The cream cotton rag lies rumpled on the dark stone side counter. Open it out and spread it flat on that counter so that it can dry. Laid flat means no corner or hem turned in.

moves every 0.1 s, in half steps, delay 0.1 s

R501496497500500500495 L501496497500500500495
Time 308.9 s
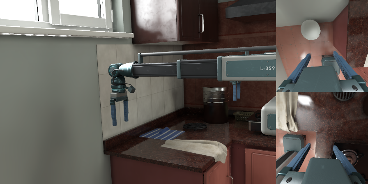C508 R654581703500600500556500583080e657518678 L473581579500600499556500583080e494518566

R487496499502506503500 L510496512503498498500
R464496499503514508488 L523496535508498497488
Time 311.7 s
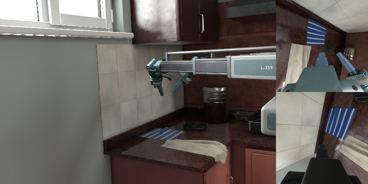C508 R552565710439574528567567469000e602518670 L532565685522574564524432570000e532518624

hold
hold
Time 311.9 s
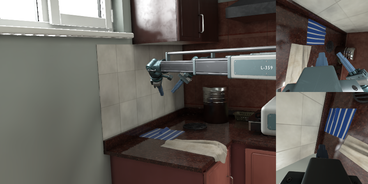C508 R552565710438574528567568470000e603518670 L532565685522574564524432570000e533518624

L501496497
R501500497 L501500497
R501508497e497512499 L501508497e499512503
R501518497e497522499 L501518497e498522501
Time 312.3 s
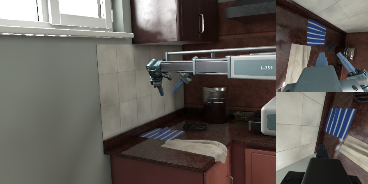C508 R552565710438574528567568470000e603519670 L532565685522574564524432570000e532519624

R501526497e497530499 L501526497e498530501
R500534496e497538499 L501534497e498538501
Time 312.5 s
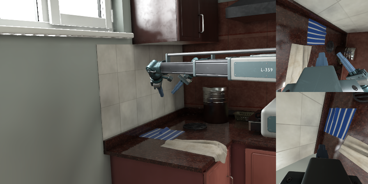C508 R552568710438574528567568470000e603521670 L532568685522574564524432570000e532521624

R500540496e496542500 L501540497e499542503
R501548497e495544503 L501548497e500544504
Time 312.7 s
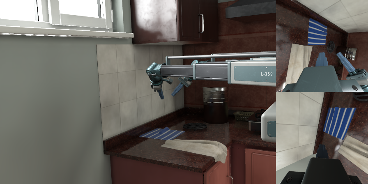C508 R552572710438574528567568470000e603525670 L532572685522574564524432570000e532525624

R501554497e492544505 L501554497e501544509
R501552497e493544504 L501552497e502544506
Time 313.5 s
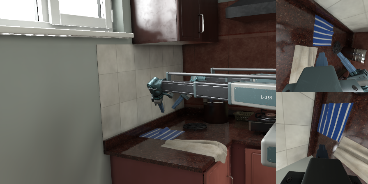C508 R552592710440575527568566469000e602545670 L532592685522575562525434571000e533545625

R501546497e498544501 L501546497e499544503
R501546497e498544501 L501546497e499544503
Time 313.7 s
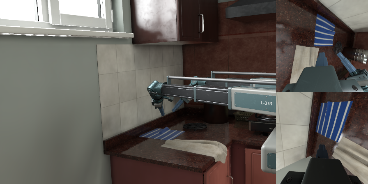C508 R552597710440575527568566469000e602550670 L532597685522575562525434571000e533550625

R501546497e498544501 L501546497e499544503
R501546497e498544501 L501546497e499544503
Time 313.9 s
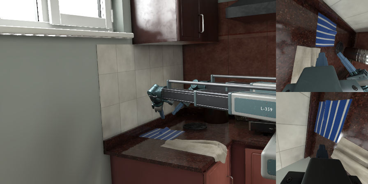C508 R552602710440575527568566469000e602555670 L532602685522575563525434571000e533555625

R501546497e498544501 L501546497e499544503
R501548497e497544502 L501548497e499544503
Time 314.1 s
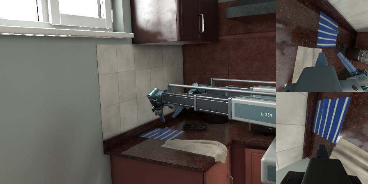C508 R552607710440575527568566469000e602560670 L532607685522575563525434571000e533560625

R501546497e498544501 L501546497e499544503
R501546497e498544501 L501546497e499544503
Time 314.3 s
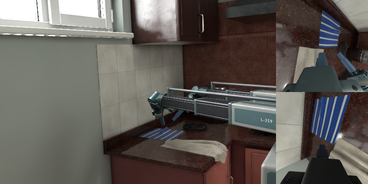C508 R552613710440575527568566469000e602565670 L532613685522575562525434571000e533565625

R501548497e498544501 L501548497e499544503
R501546497e498544501 L501546497e499544503
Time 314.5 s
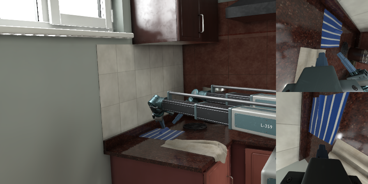C508 R552618710440575527568566469000e602570670 L532618685522575562525434571000e533570625

R501546497e498544501 L501546497e499544503
R501546497e498544501 L501546497e498544501
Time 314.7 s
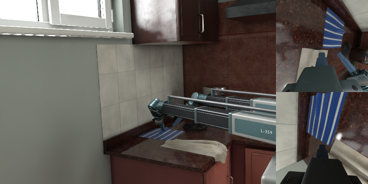C508 R552622710440575527568566469000e602575670 L532622685522575562525434571000e533575625

R501546497e498544501 L499546498e498544501
R501544497e500544500 L499544498e498544501
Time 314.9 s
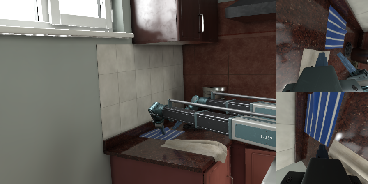C508 R552627710440575527568566469000e602580670 L532627685522575562525434571000e533580625

R501538497e502544499 L501538497e498544497
R502528499e503538498 L501528497e498538494
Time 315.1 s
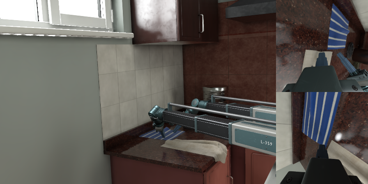C508 R552632710439575527568566469000e602585670 L532632685522575563525434571000e533585625

R502518499e502524499 L501518497e499524498
R501506497e498512501 L501506497e500512500
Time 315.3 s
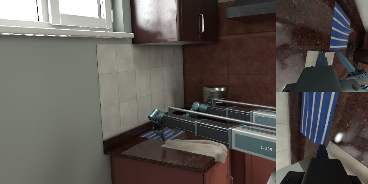C508 R552636710438574528567568470000e602590670 L532636685522574564524433570000e532590624

hold
hold
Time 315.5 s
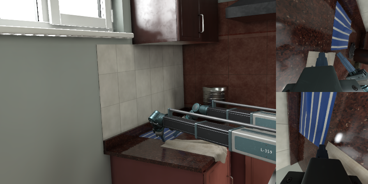C508 R552638710438574528567568470000e603591670 L532638685522574564524432570000e532591624

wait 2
R501496497 L501496497
R503498493499502498500 L503498493498500501500
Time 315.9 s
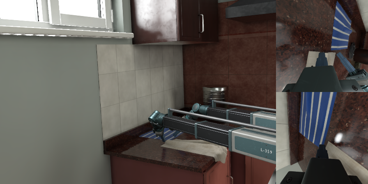C508 R552638710438574528567568470000e603591670 L532638685522574564524432570000e532591624

R505502490498502497500 L504502491497500502500
R505502490498500497500 L504502491496500500500
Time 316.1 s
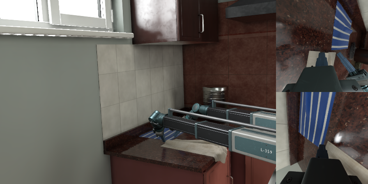C508 R552638709439574528567567469000e602591670 L533638684522574563525433570000e533591624

R505500490498500497500 L504502491496500500500
R505502490500500496500 L504502491497500502500
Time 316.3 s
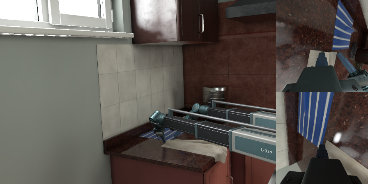C508 R553639708440575527568566468000e602591669 L533639684522575562525434571000e533591624

R505502490500500496500 L506500491497500502500
R505500490498500497500 L504500491
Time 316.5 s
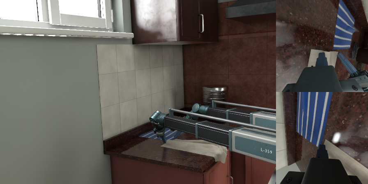C508 R553639707441576527570564468000e602591668 L533639683521576561525436572000e534591624

R505500490498500497500 L504502491497500502500
R505502490498500497500 L504502491497500502500
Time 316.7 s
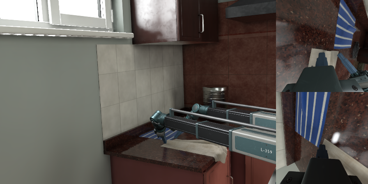C508 R554640706442577526570563468000e602591668 L534640682521577560525436573000e534591623

R505502490498500497500 L504502491496500500500
R505502490500500496500 L504502491496500500500
